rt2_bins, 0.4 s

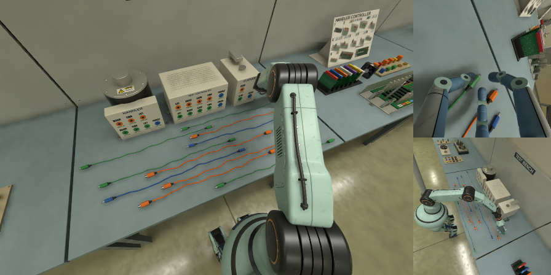R 569 -498 41, 13 -77 -62, -80 -45 39, 28, tips 0 -22 146, 19 11 147, -19 11 147. Base. Head -22 55. Camera 39 183 670, 53 -22 -82, -38 -93 0

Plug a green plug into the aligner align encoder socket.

0 128 128 117 128 128 128 205 128 128 128 128 128 128 128 128 128 128 128 128 128 128
